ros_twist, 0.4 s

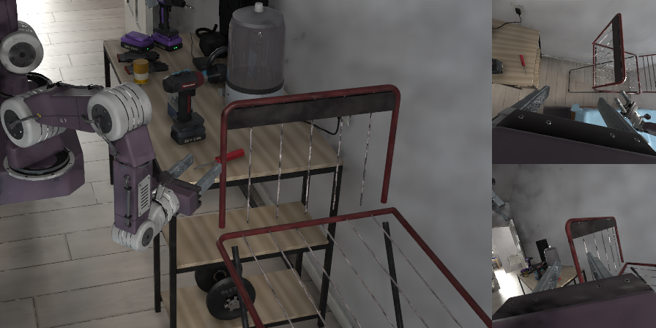R 397 -261 1112, 72 69 7, 69 -73 -1, 60. L 374 129 1355, 39 -28 -88, -17 -96 23, 110. Camera -30 -1735 2026, 29 81 -51, 95 -31 4

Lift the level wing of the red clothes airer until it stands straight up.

right_twist: {linear: {x: 0.001, y: 0.001, z: 0.000}, angular: {x: 0.00, y: 0.00, z: 0.00}}
right_gripper: {position: 0.060}
left_twist: {linear: {x: 0.003, y: 0.002, z: -0.001}, angular: {x: 0.00, y: 0.00, z: 0.00}}
left_gripper: {position: 0.110}
